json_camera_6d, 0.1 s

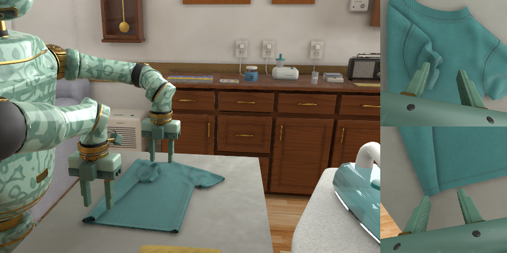R -218 179 815, 0 95 31, 98 6 -20, 46. L -89 98 1069, -1 95 32, 98 7 -17, 46. Base. Camera 487, 0 -95 -31
{"right": {"position": [-0.218, 0.179, 0.815], "rotation": [0.205, -0.299, 0.932, 0.979, 0.063, -0.195], "gripper": 0.046}, "left": {"position": [-0.089, 0.098, 1.069], "rotation": [0.189, -0.313, 0.931, 0.982, 0.074, -0.175], "gripper": 0.046}, "base": [0.000, 0.000, 0.000]}

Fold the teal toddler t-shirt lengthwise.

{"right": {"position": [-0.209, 0.163, 0.808], "rotation": [0.205, -0.297, 0.932, 0.979, 0.064, -0.195], "gripper": 0.046}, "left": {"position": [-0.082, 0.083, 1.062], "rotation": [0.189, -0.315, 0.930, 0.982, 0.067, -0.177], "gripper": 0.046}, "base": [0.000, 0.000, 0.000]}
